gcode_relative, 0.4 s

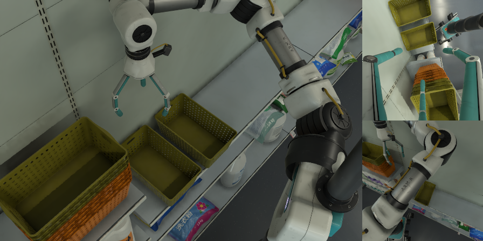R 501 -138 559, 0 0 -100, -41 91 0, 127, tips 0 -70 200, 60 35 199, -60 35 199. Base. Camera 162 447 1443, 20 -53 -82, -92 -39 2

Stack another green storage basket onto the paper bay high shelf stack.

G91 G1 X-14.4 Y-47.4 Z-65.6 A0.1 B-0.2 C-8.1 S127.3
